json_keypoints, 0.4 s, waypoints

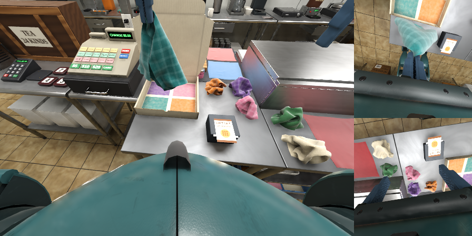R 349 -331 417, 0 0 -100, 0 100 0, 110. L 447 68 429, -1 0 -100, -10 -100 0, 3. Base. Head 0 52. Camera 105 0 496, 62 0 -79, 0 -100 0
{"right": {"points": [348.9, -330.7, 536.8, 348.9, -395.7, 416.8, 348.9, -265.7, 416.8]}, "left": {"points": [447.7, 67.4, 549.2, 445.9, 56.5, 429.2, 448.0, 78.9, 429.3]}, "base": [0.0, 0.0, 0.000], "head": [0.001, 0.908]}

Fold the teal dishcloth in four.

{"right": {"points": [348.7, -330.6, 537.0, 348.7, -395.6, 417.0, 348.7, -265.6, 417.0]}, "left": {"points": [485.1, 69.4, 518.5, 483.9, 59.8, 398.5, 485.8, 79.7, 398.6]}, "base": [-0.2, 0.0, 0.000], "head": [-0.002, 0.906]}
